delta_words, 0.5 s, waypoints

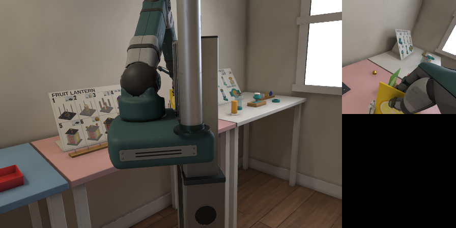R 15 233 1428, -28 89 35, 63 -11 77, 0, tips 16 39 124, 21 53 126, 5 52 126. Base. Camera 437, -1 24 97, 100 4 0

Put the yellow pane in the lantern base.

R right 3 down 65 near 1 tipaway 0t500510497i499494498m499496498 B500500500
